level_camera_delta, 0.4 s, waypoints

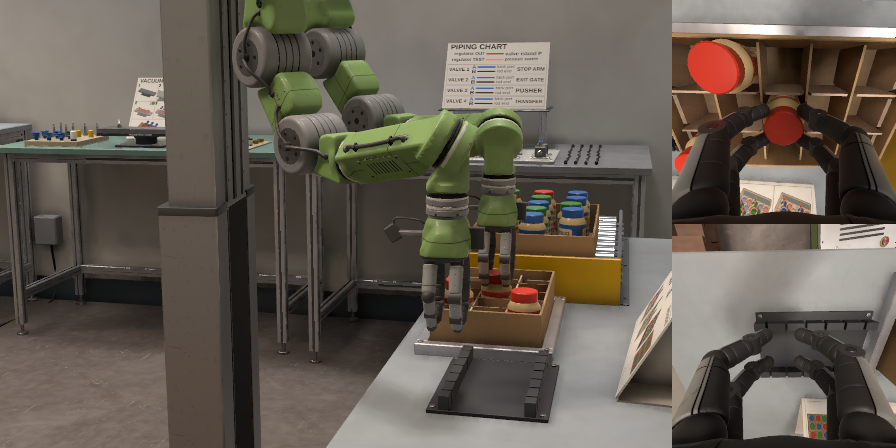R 153 412 1434, 0 100 -1, 26 0 97, 24, tips 19 -20 146, 18 20 146, -18 20 146, -18 -20 147. L 281 438 1792, 0 100 0, 27 0 96, 29, tips 20 21 146, 18 -24 146, -18 -22 146, -18 20 146. Base. Camera 474, 0 19 98, 100 1 0

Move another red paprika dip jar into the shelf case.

R500500500500500500501t500500500i500500500m500500500r500500499 L503465516500500500518t499509500i500492500m500491500r500511500 B500500500
